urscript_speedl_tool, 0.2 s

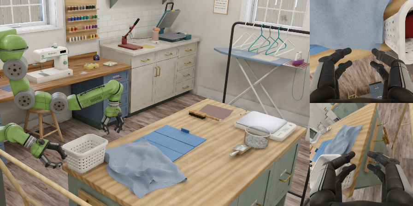R -404 890 1491, 85 53 -1, -31 48 -82, 28, tips 19 -22 146, 18 22 147, -18 22 147, -18 -22 147. L -204 897 1855, -5 100 -5, -84 -7 -54, 48, tips 19 32 147, 18 -32 147, -18 -32 147, -18 32 147. Camera 1924, 2 36 93, 100 -5 0

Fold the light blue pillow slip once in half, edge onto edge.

speedl(in_tool([0.000, 0.000, 0.000, 0.00, 0.00, 0.00]), a=5) # right
rq_move(198) # right
set_thumb([0.000, 0.000, 0.000]) # right
set_index([0.000, 0.000, 0.000]) # right
set_middle([0.000, 0.000, 0.000]) # right
set_ring([0.000, 0.000, 0.000]) # right
speedl(in_tool([0.017, -0.074, 0.016, 0.26, 0.30, -0.50]), a=5) # left
rq_move(177) # left
set_thumb([0.000, -0.012, 0.000]) # left
set_index([0.000, 0.013, 0.000]) # left
set_middle([0.000, 0.010, 0.000]) # left
set_ring([0.000, -0.010, 0.000]) # left
